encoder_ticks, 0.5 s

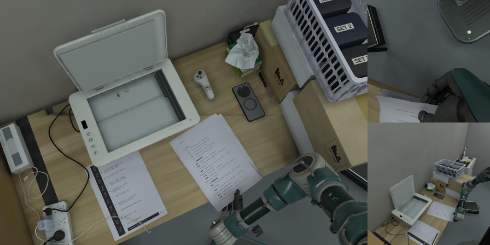R joints 9 37 -67 88 15 -92 -52, 237 -295 781, 12 -92 -38, -40 30 -86, 10, tips 15 35 124, 21 60 125, 4 59 125, -13 59 122, -28 61 109. Torso joints 899. Camera 403 -109 1913, 10 -31 -94, -93 -36 2
2154,2471,1282,3045,2224,1001,1457,10,15,35,124,21,60,125,4,59,125,-13,59,122,-28,61,109,899

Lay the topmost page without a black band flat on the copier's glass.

2154,2471,1282,3045,2223,1002,1457,7,15,37,124,21,58,126,4,55,125,-13,52,122,-28,54,109,899
